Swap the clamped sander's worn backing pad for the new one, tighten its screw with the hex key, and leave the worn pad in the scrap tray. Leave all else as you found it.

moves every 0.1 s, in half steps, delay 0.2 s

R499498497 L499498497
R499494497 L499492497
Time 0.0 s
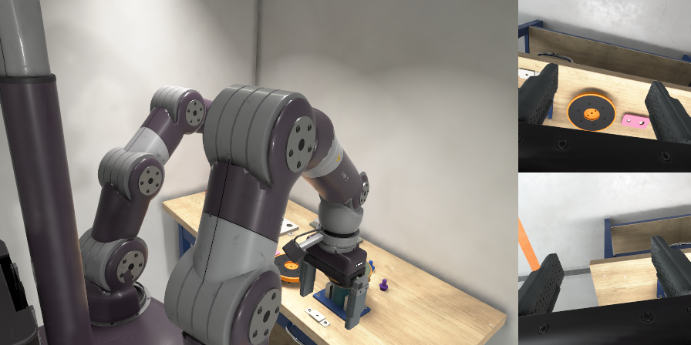C520 R539616388500600500436500577094e504525338 L494638489499600499436500577094e463540441

R499480497e500482500 L499480497e500482500
R499462497e500464500 L499462497e500464500
R499450497e498454499 L499448497e500454500
R499448497e499456497 L499448497e499454497
R499452497e498458499 L499452497e500456500
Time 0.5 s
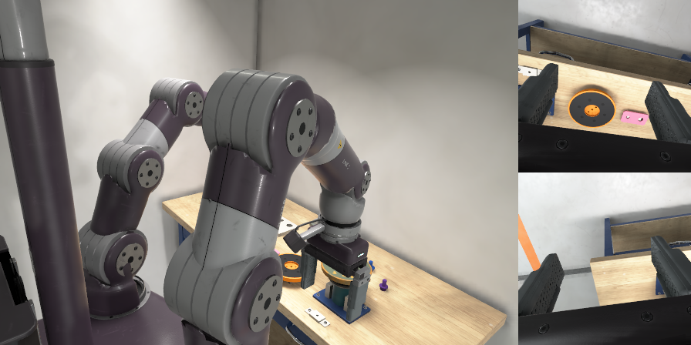C520 R539609388500600500436500577094e504518337 L494630489499600499436500577094e463534440

R499458497e500458500 L499456497e500458500
R499464497e503460503 L499464497e501462503
R499476497e504466506 L499476497e502470505
hold
hold
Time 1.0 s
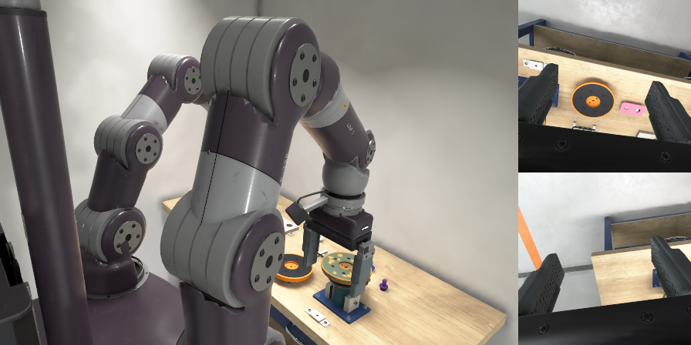C520 R539598388500600500436500577094e504508338 L494620488499600499436500577094e463523441

hold
hold
hold
B501502499
L500498500 B503507497
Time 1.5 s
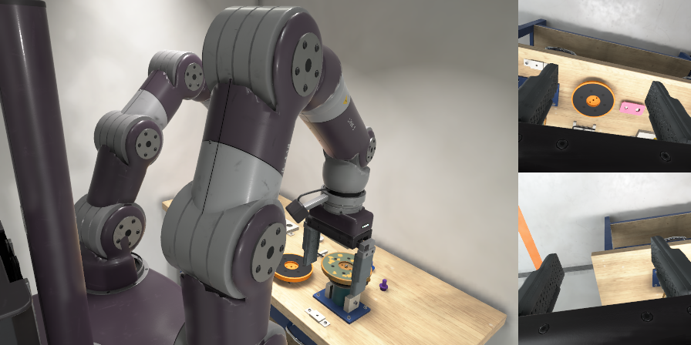C520 R539598388500600500436500577094e504507338 L494620488499600499436500577094e463523441

B506514493
B509521490
B512529486
B515535483
L497500503 B518541480
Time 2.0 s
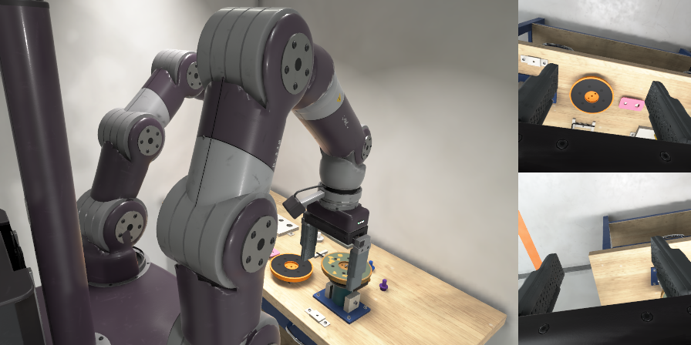C520 R537598394500600501439499579094e501507346 L495620496499600500439500579094e463523450

B520547478
B522552475
B525557472
B527560471
B528563470
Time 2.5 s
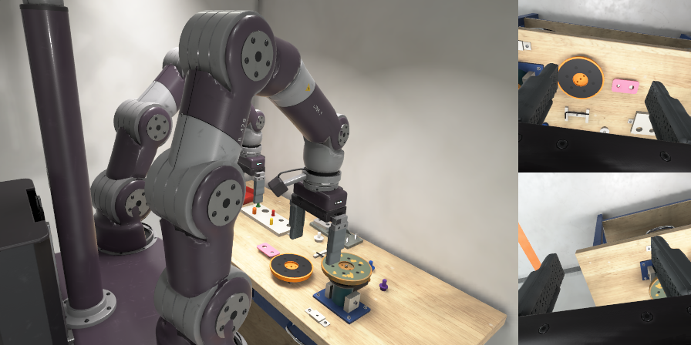C520 R532598414500600501446500584094e492507369 L500620519499600500446500584094e464523476

B529565469
B529566468
B529567467
B529566468
B529564469
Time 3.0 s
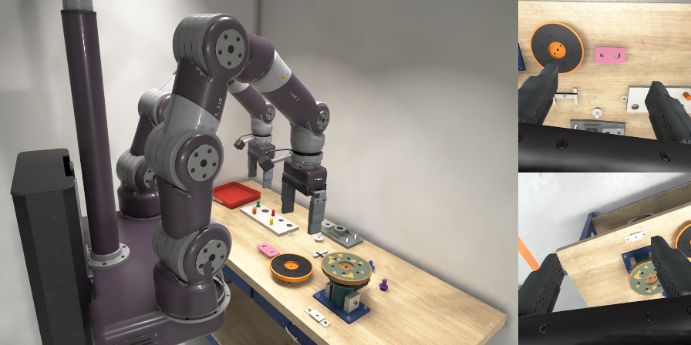C520 R529598442500600500456500590094e484507401 L509620550499600499456500590094e468523511

B528562470
B526559472
B523554474
B522550476
B519545478
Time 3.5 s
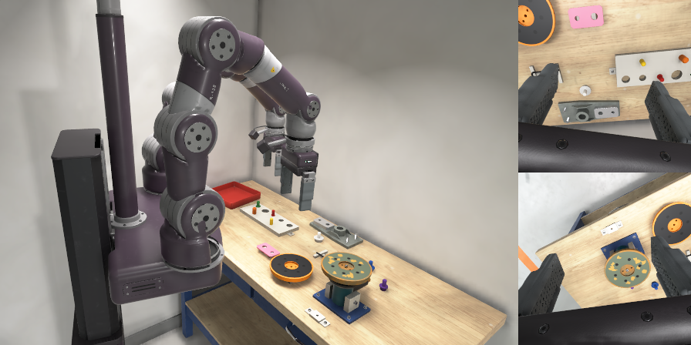C520 R530598469500600500466500594094e480507432 L521621578499600499466500594094e476523543

B517539481
B514532484
B511526488
B508519491
B504511495
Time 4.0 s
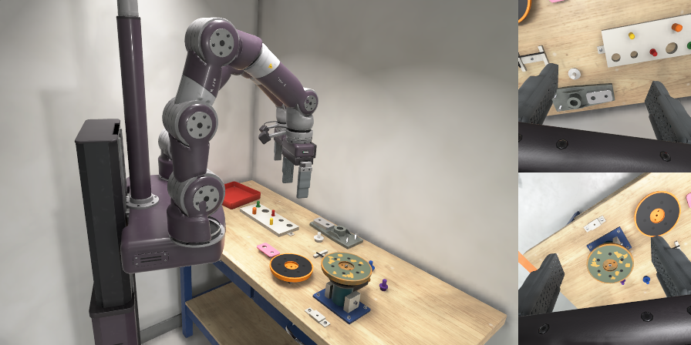C520 R531598484500600500472500596094e479507451 L530621594499600499472500596094e483523562

hold
hold
hold
hold
hold
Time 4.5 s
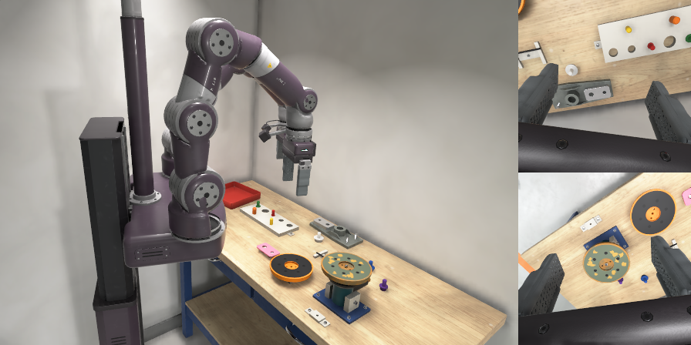C520 R531598485500600500473500596094e479507454 L531620595499600500473500596094e484523565

hold
hold
hold
hold
hold
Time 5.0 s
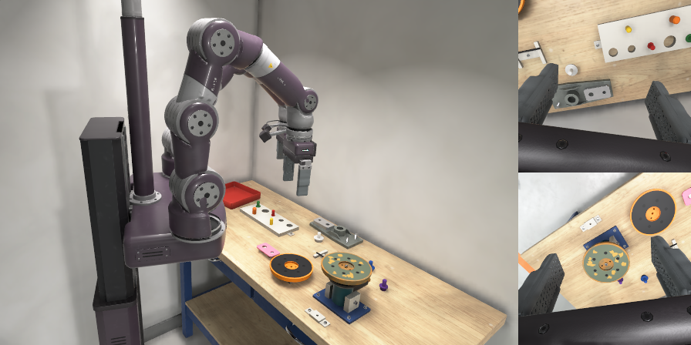C520 R531598486500600500473500596094e479507454 L531620596499600500473500596094e484523565

R524528504500544500500 L499514461500486500496
R549558507500590500496 L498532421500470500492
R561570505500608500500 L498538404500464500500
R562570506501608498500 L499536402500464500496
R562570508501608498500 L499536402498466499500
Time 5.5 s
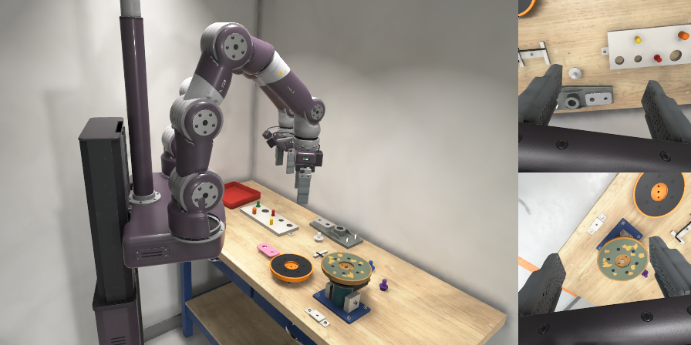C520 R540608487499600500524500597090e490510460 L531626583499600500457499590086e485522559

R558570506501608498496 L496536403498466499496
R560568507499610497500 L496536403499464497500
R559570509499610497500 L496536403499464497496
R561570510500608496500 L496538403498464499500
R562570508500608496496 L496538403498464499496
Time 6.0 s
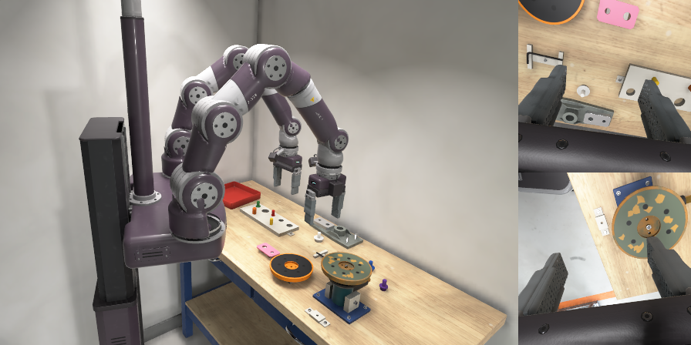C520 R556627489499600500595501532086e511522468 L531636558500600501430499571074e488524548

R562568508501608498500 L496538403498464499500
R562570508501608498500 L496536403498464499496
R559570509500608496500 L498536404496466498500
R555564509500600496500 L498534410496468498500
R535540505499564497500 L495522444498480499500
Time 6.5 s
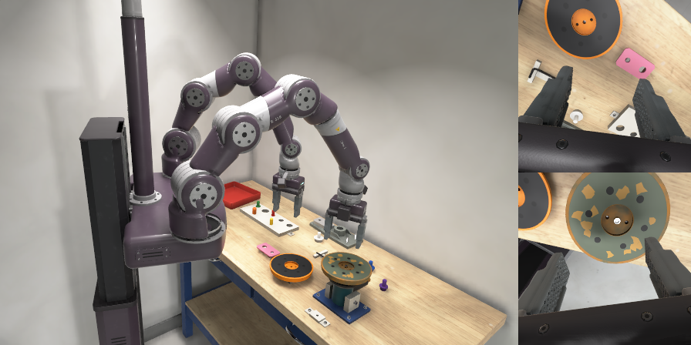C520 R573646492499600500578501437082e528539473 L531647532500600501411499545066e494529535

R513514501499524497497 L496506479498492499500
R499498502502504496497 L497498497
R497496503
hold
hold
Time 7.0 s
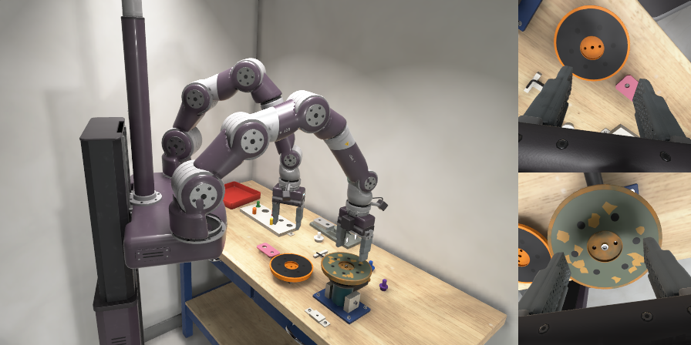C520 R577652492500600500557500418079e532544474 L530649525500600500407500536066e496531531

R497512497500500500479
R493524495498500499460
R491528496498500499478
R490526498500498500475
R489526495
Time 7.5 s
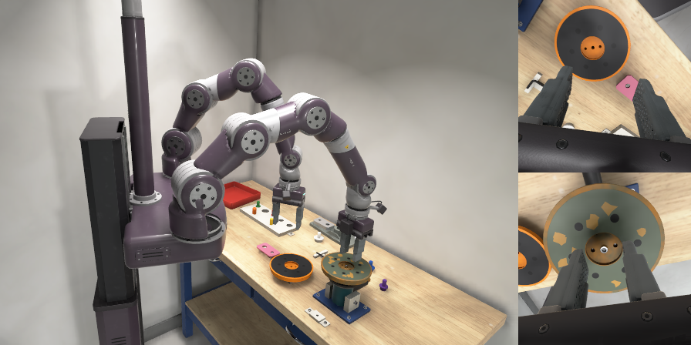C520 R577656492500600500557500418036e533547474 L531649525500600500407500536066e496531531

R491526494
R494522498
R496516498
R496512498
R498506499500492500486
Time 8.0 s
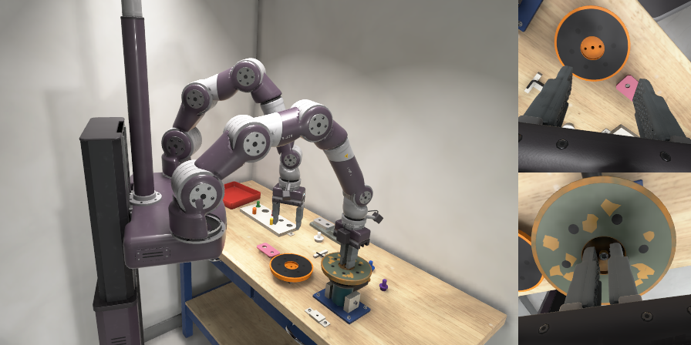C520 R576663491500600500557500418014e535551475 L531649525500600500407500536066e496531531

R497502501500450500500
R497498501500406500500
R499498497500384500500
R499498497500378500500
R501498498500378500500
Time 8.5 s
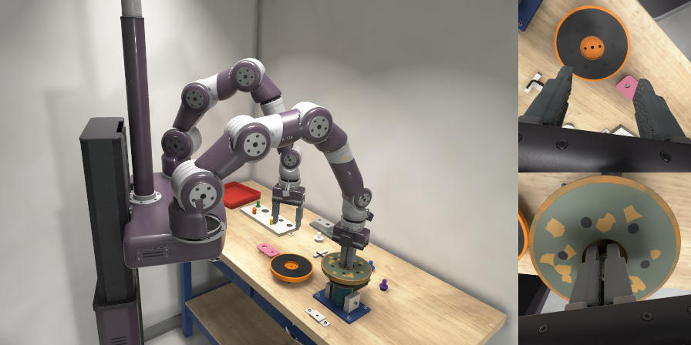C520 R575664491500600500593500463008e535551475 L531649525500600500407500536066e496531531

R501498498500380500500
R501498498500380500500
R501498498500380500500
R501498498499380502500
R501498498499380502500
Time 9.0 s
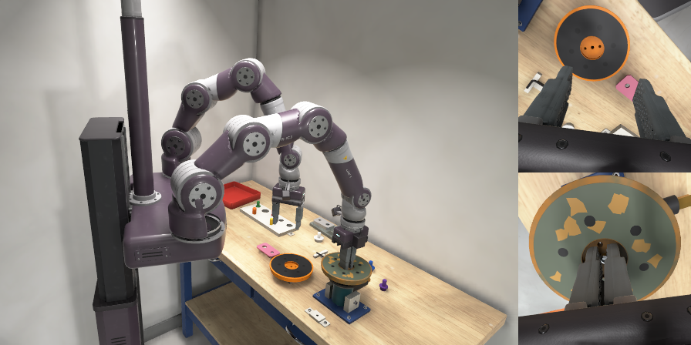C520 R575664491500600500574500568008e535551475 L531649525500600500407500536066e496531531

R501498498500380500500
R501498498500380500500
R501498498500380500500
R501498498500380500500
R500498500500380500500
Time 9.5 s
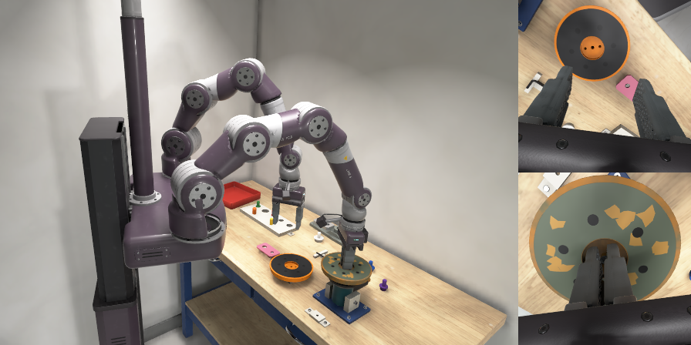C520 R575664491500600500471500596008e535552475 L531649525500600500407500536066e496531531

R500498500500378500500
R500498500502378501500
R500498500502380501500
R500498500500380500500
R500498500500378500500
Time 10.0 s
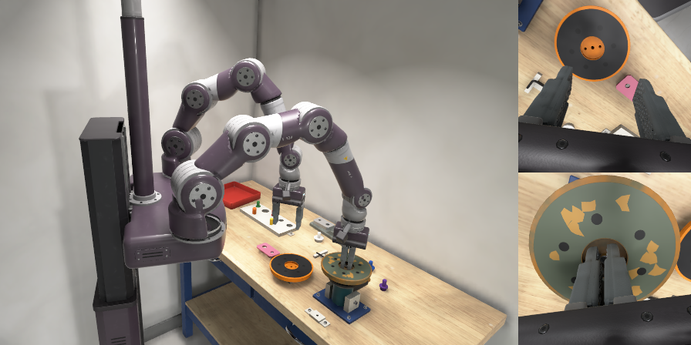C520 R575664491499600500401499516008e535552475 L531649525500600500407500536066e496531531

R500498500500380500500
R500498500500380500500
R500498500500380500500
R500498500502380501500
R500498500502380501500
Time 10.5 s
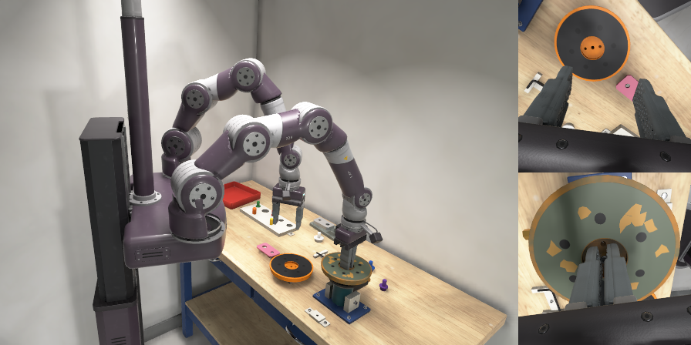C520 R575664491500600499443499418008e535552475 L531649525500600500407500536066e496531531

R500498500501388498500
R498498499501430498500
R498498499500474500500
hold
hold
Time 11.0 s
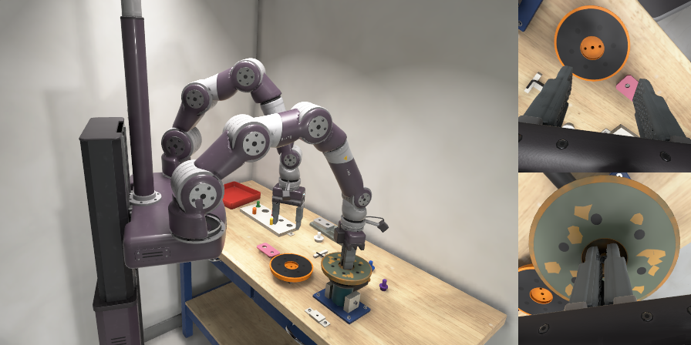C520 R575664491500600499516500401008e535552475 L531649525500600500407500536066e496531531

R498498499501550498510
R498498499501600498506
R498500499500620500500
R500500500498622499500
R498498499498622499500
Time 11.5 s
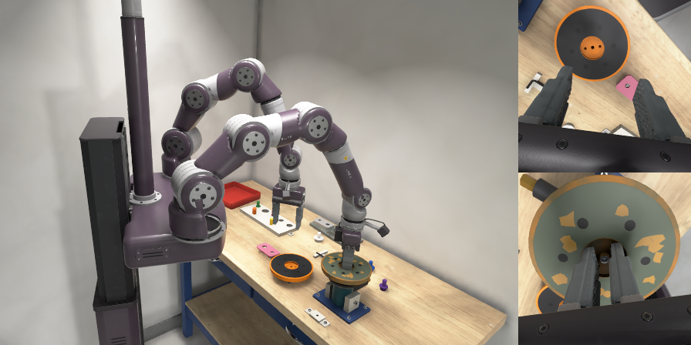C520 R575664491500600500460500409014e535552475 L531649525500600500407500536066e496531531

R497498501500620500500
R497498501500622500500
R498500499498622499500
R496500498498620499500e506498502 Le500502500
R496500498501620498500
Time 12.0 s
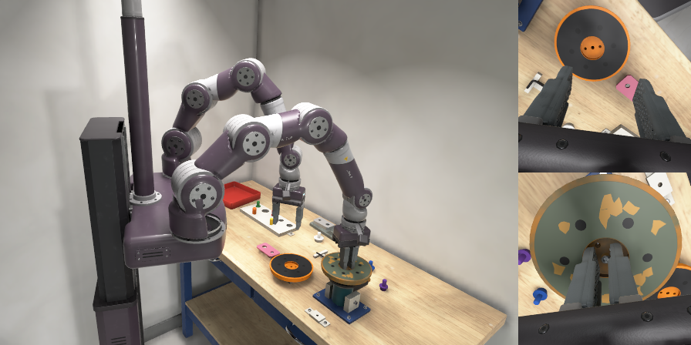C520 R576664491500600500400500498014e535552475 L531649525500600500407500536066e496531531

R498500499501620498500
R498498499500620500500
R499498502500620500500
R499498502498620499500
R497498501498622499500
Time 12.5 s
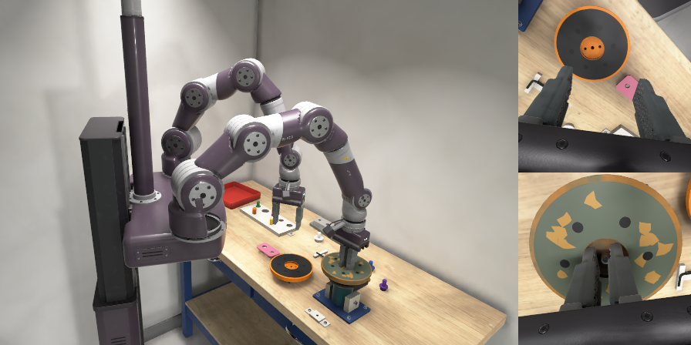C520 R575664491500600500454500589014e535551475 L531649525500600500407500536066e496531531

R498498499501622498500
R498498499501620498500
R498498499500620500500
R498498499500620500500
R498498499501620498500
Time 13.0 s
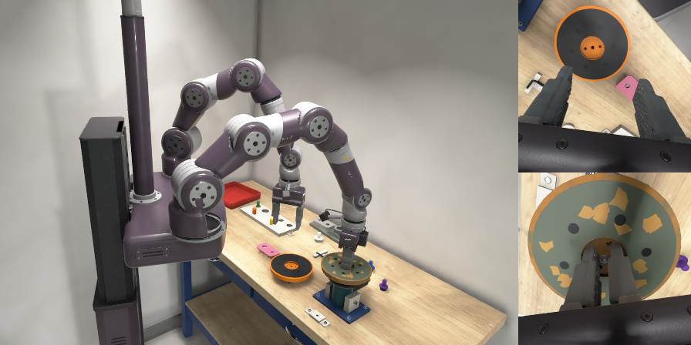C520 R575664491500600500560500580014e535552475 L531649525500600500407500536066e496531531

R497498501499620497500
R497500501498620499500
R498500499500620500500
R498498499501620498500
R498498499499622497500
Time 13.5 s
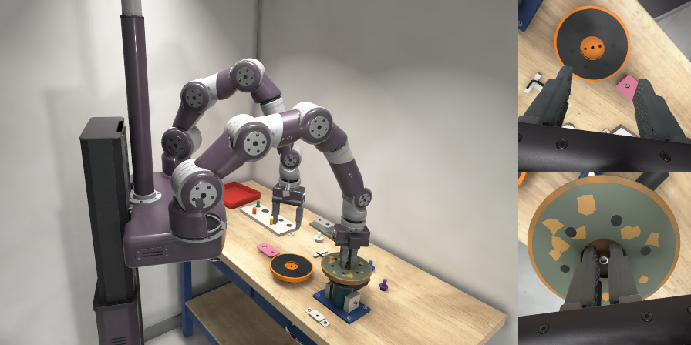C520 R575664491500600500598500481014e535552475 L531649525500600500407500536066e496531531

R498498499498612499500
R498498499500572500500
R497498501500518500486
R497498501500454500500
R498498499500404500500
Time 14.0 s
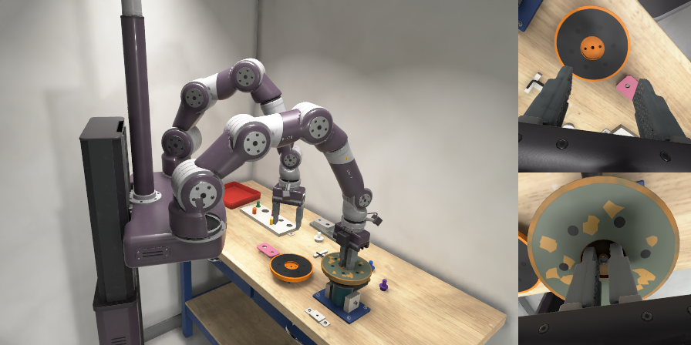C520 R575664491500600500559500419009e535552475 L531649525500600500407500536066e496531531

R499498497500382500500
R499498497500378500500
R499498497502380501500
R499498497502378501500
R501498498500380500500
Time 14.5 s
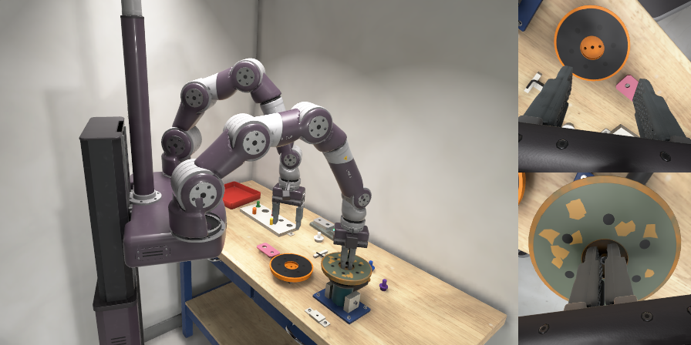C520 R575664491500600500600500507009e535552475 L531649525500600500407500536066e496531531

R501498498500380500500
R501498498500380500500
R501498498500378500500
R501498498500380500500
R501498498500380500500
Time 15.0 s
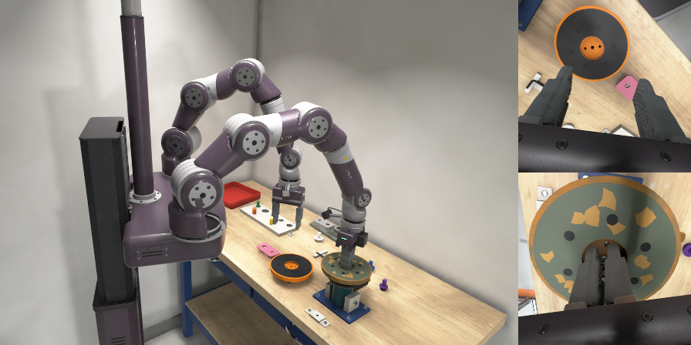C520 R575664491500600500537500593009e535552475 L531649525500600500407500536066e496531531

R501498498500380500500
R501498498500380500500
R500498500500378500500
R500498500500378500500
R500498500500378500500
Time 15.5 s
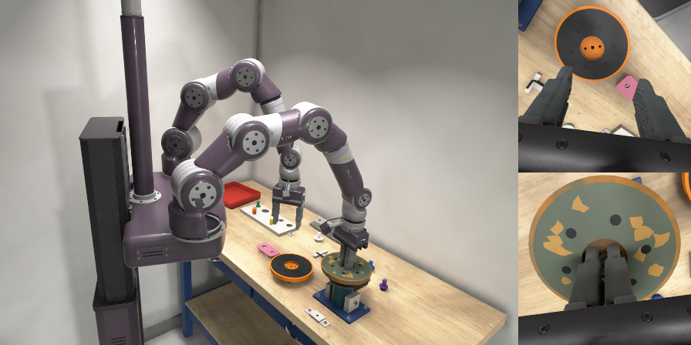C520 R575664491500600500433500574009e535552475 L531649525500600500407500536066e496531531

R500498500500380500500
R500498500500380500500
R500498500500380500500
R500498500502380501500
R500498500502380501500
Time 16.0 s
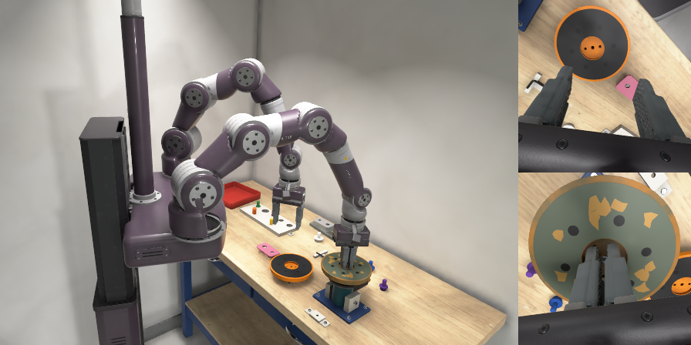C520 R575664491500600499404500471009e534552475 L531649525500600500407500536066e496531531

R500498500500380500500
R500498500500380500500
R498498499500380500500
R498498499500386500500
R498498499500428500500
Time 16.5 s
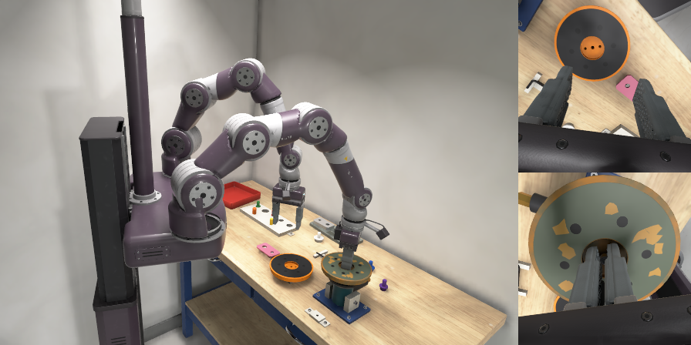C520 R575664491500600499484499401009e535552475 L531649525500600500407500536066e496531531

hold
R498498499500496500500
hold
hold
hold
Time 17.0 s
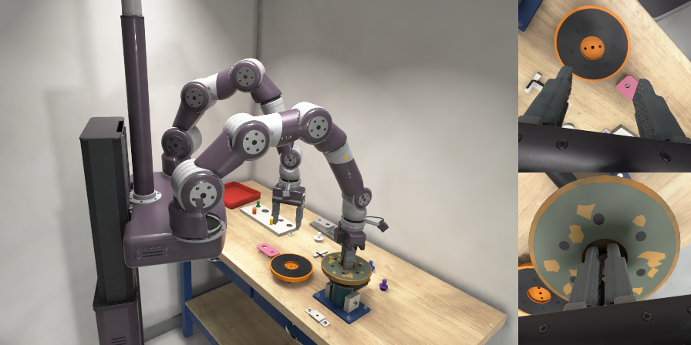C520 R575664491500600499516499401009e534552475 L531649525500600500407500536066e496531531

hold
hold
R496496498
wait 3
R496496498500550500510
R496496498501600498506
R496496498501620498500
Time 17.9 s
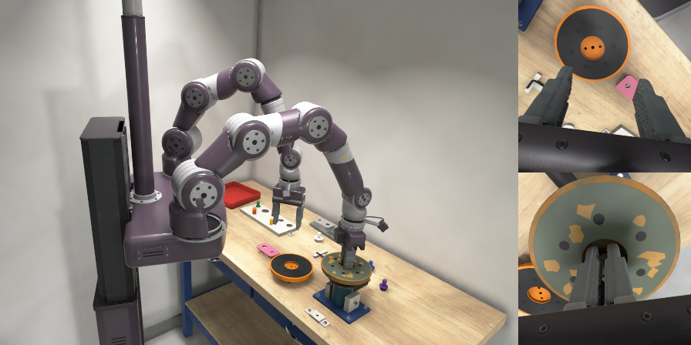C520 R575664491500600499512499401009e534552475 L531649525500600500407500536066e496531531

R498498499500622500500
R498500499500622500500
R500500500498620499500
R498498499498620499500
R497498501500622500500
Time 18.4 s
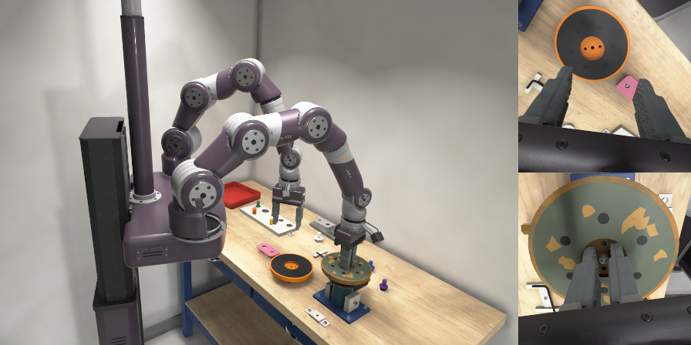C520 R575664491500600500417500444015e534552475 L531649525500600500407500536066e496531531

R497498501500620500500
R498498499500620500500
R498498499499622497500
R498498499498622499500
R496498500500620500500
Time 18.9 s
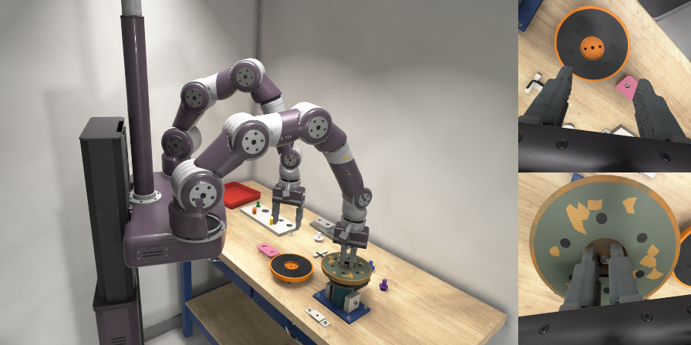C520 R575663491500600500414500551015e534552475 L531649525500600500407500536066e496531531

R498498499501620498500
R498498499501620498500
R498498499500622500500
R498498499500622500500
R497498501500620500500
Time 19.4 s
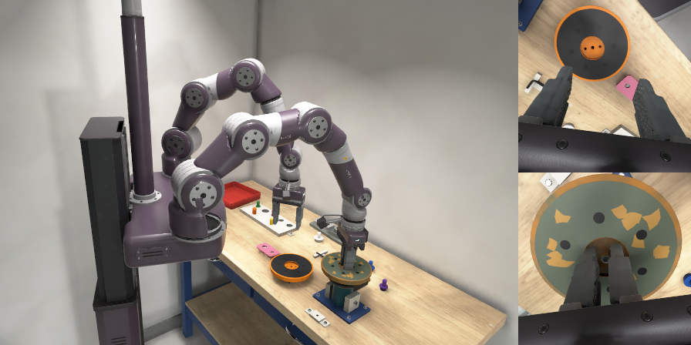C520 R575663491500600500508500600015e534552474 L531649525500600500407500536066e496531531

R496498500498620499500
R498498499499620497500
R498498499501620498500
R498498499501620498500
R497498501498622499500
